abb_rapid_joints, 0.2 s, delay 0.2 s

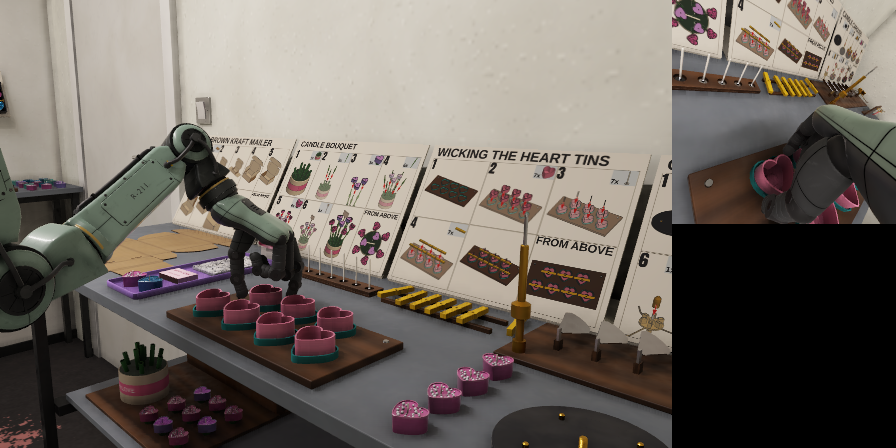R joints -15 4 117 -34 -102 54, 538 10 43, 0 0 -100, 61 -79 0, 42, tips 19 14 149, 19 97 150, 8 52 89, -13 48 79. Torso joints 670. Base. Camera -26 -736 329, 68 71 -19, 72 -70 0
MoveAbsJ [-14.6,4.1,116.5,-34.5,-101.9,53.6], vmax, fine, tool0;
g_MoveTo 41.6;
Set_thumb [19.1,14.1,148.7];
Set_index [19.1,97.4,150.0];
Set_middle [7.9,52.2,89.1];
Set_ring [-13.3,48.4,79.2];
Set_torso [669.9];
Set_base [0.0,0.0,0.0];

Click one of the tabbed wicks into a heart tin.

MoveAbsJ [-14.1,7.0,119.9,-34.5,-106.0,48.6], vmax, fine, tool0;
g_MoveTo 41.8;
Set_thumb [19.0,14.2,148.7];
Set_middle [7.9,52.3,89.2];
Set_ring [-13.2,48.4,79.3];
Set_base [-0.1,0.0,0.0];
